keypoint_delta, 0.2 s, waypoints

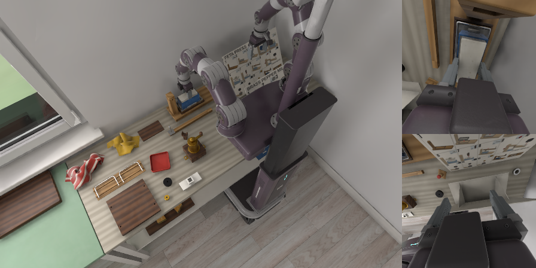R 234 995 1077, 0 100 0, 82 0 57, 94. L -175 1227 1001, 0 100 0, -55 0 83, 48. Base. Camera 1345, -6 86 50, 100 7 0

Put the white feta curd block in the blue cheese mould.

R500500500 L502500500489500510506500486 B500500500
